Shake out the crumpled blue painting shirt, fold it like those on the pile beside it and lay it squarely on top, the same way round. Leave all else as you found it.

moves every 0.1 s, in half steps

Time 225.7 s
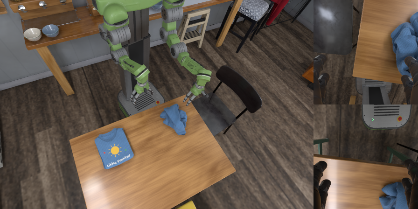C559 R491767417500600500582500557126t518426647i518574647m482574647r482426647e450732476 L584772421500600500418500443126t518574647i518426647m482426647r482574647e553726489

R499498503 L499498503
B504497497
B513488488
B524478476
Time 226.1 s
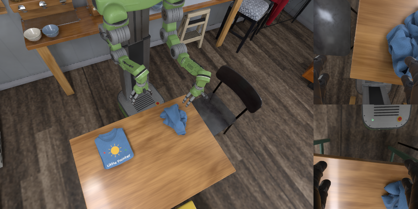C559 R489766414500600499584501555126t518426647i518574647m482574647r482426647e449732474 L582772415500600499416499445126t518574647i518426647m482426647r482574647e552725485

B534469467
B539464463
B539464464
B533470469
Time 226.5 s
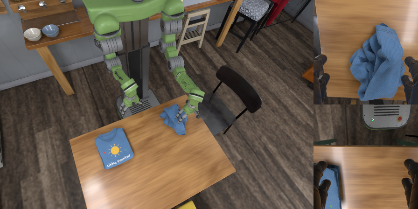C559 R474767389500600501589500546126t518426647i518574647m482574647r482426647e442732457 L567773381500600501411500454126t518574647i518426647m482426647r482574647e545725457

B523479477
R502494515 L502494515 B511490489
hold
hold
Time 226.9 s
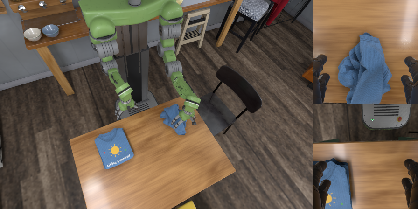C559 R469766386500600500590500543126t518426647i518574647m482574647r482426647e438732451 L562772374500600500410500457126t518574647i518426647m482426647r482574647e542726447

hold
hold
hold
hold
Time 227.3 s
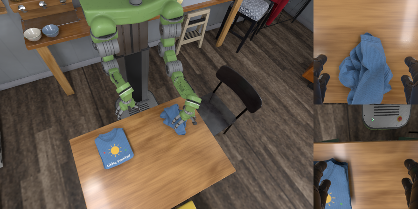C559 R470767385500600500590500543126t518426647i518574647m482574647r482426647e439732450 L562773374500600500410500457126t518574647i518426647m482426647r482574647e542725447

hold
hold
hold
L500504496507500503500t500498500i500502500m500502500r500498500
